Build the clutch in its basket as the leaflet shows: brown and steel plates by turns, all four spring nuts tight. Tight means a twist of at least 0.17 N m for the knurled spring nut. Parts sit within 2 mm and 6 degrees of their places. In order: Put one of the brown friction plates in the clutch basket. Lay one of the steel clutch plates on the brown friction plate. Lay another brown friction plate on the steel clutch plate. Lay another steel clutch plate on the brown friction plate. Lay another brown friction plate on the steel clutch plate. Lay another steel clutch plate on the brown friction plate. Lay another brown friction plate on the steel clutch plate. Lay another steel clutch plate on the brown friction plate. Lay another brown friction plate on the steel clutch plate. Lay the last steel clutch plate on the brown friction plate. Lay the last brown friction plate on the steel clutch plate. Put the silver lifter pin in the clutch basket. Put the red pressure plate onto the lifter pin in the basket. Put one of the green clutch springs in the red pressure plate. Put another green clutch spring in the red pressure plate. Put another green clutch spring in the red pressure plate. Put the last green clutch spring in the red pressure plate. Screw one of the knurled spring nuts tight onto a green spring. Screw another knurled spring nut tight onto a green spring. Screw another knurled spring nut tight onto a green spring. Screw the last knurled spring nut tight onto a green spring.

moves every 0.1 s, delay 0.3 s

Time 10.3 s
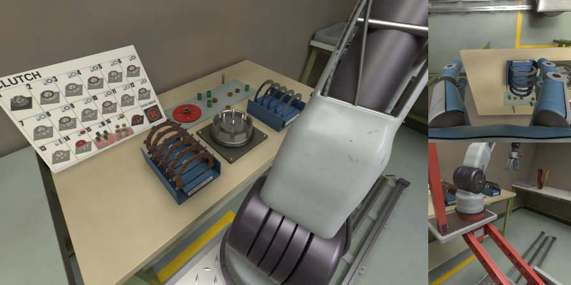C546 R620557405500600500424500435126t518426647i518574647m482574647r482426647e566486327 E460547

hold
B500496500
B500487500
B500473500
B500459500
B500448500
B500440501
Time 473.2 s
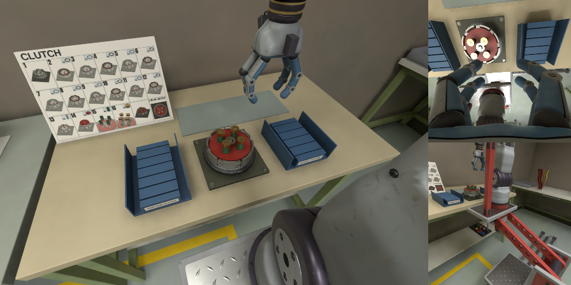C549 R537563349500600499596500528059t519462647i518538646m482538647r482463646e545466262 E481549

hold
hold
hold
hold
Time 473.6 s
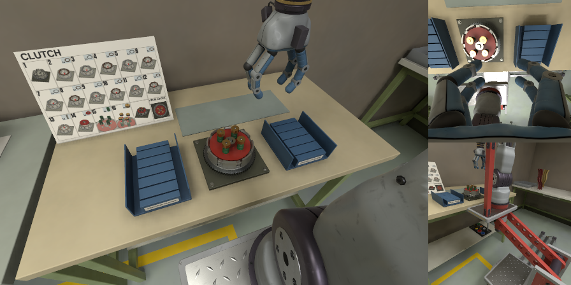C549 R538561349500600500595500531059t519462647i518538646m482538647r482463646e546466260 E481549

hold
hold
hold
hold
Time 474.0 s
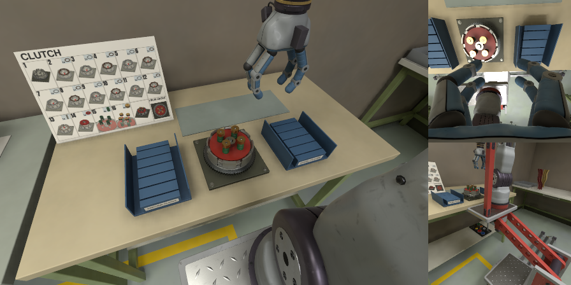C549 R538561349500600500595500531059t519462647i518538646m482538647r482463646e546466260 E481549

hold
hold
hold
hold
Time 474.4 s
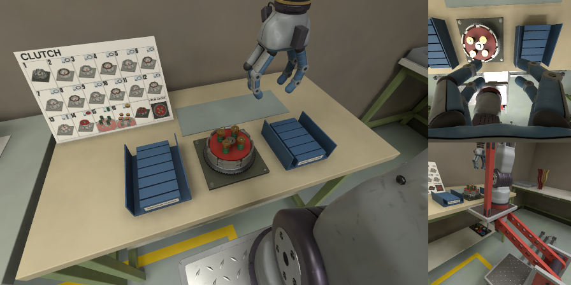C549 R538561349500600500595500531059t519462647i518538646m482538647r482463646e546466260 E481549

done
